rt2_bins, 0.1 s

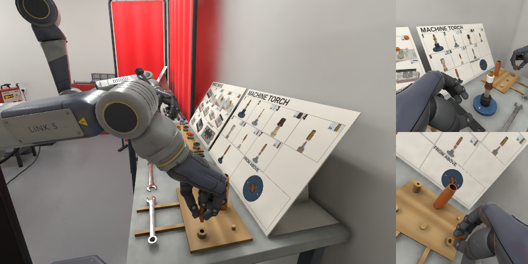R 515 -320 69, 0 1 -100, 100 0 0, 2, tips 15 38 124, 24 54 126, 6 56 126, -10 42 58, -21 41 53. L 479 110 151, -12 -66 -74, -90 39 -20, 25, tips 15 -27 124, 23 -67 126, 6 -67 126, -10 -40 66, -21 -40 59. Base. Camera 432 -605 328, 23 92 -32, 97 -23 4

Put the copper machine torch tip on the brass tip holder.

0 128 128 134 128 128 128 255 128 128 128 128 128 128 128 128 128 128 128 128 128 128 128 128 128 128 128 128 128 188 128 128 128 128 128 128 128 128 128 128 128 128 128 128 128 128 128 128
